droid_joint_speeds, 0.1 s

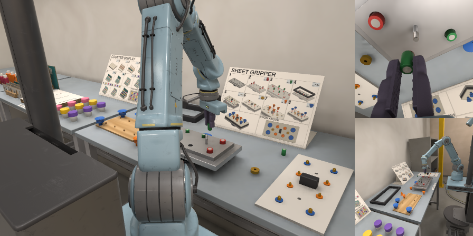R joints -41 25 -23 112 -1 53 17, 477 178 1006, 1 0 -100, 34 94 0, 15. Torso joints 530. Base. Camera -245 -325 1370, 69 62 -37, 66 -75 -4

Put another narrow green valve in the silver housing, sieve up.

[-0.34, 0.09, 0.10, 0.23, 0.17, -0.38, 0.47, 0.86, 0.000, 0.000, 0.000, 0.00]
